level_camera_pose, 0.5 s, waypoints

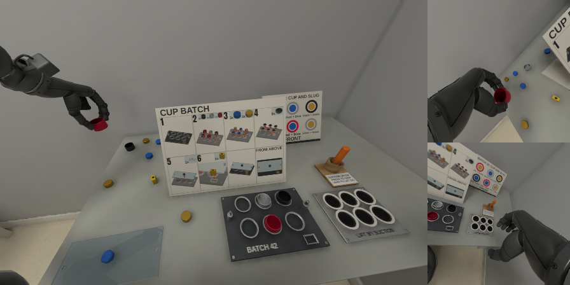R 357 159 43, 0 100 0, 29 0 96, 60, tips 15 10 124, 21 85 126, 4 85 125, -12 85 122, -27 83 111. L -362 212 371, 0 100 1, -15 1 -99, 33, tips 15 -20 125, 24 -68 125, 6 -69 125, -10 -42 56, -22 -42 51. Base. Camera 463, -3 65 76, 100 4 0
R589540261500600500529500596060t500500500i500500500m500500500r500500500l500500500 L409553343500600501485501401033t500500500i500500500m500500500r500500500l500500500 B500500500

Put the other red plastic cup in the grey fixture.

Rl499503498 L455551326500600500477500403019t501488498i499506498m500506498
